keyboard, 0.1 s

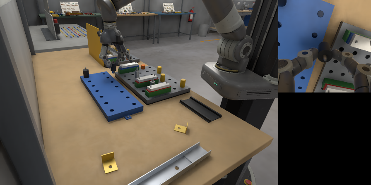R -130 311 879, 2 100 3, 70 -4 71, 23, tips 0 -24 175, 30 99 175, 0 23 177, -30 103 173. Base. Camera 1282, 1 48 87, 100 -3 0

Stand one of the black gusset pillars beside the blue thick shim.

> d22 w10 x14
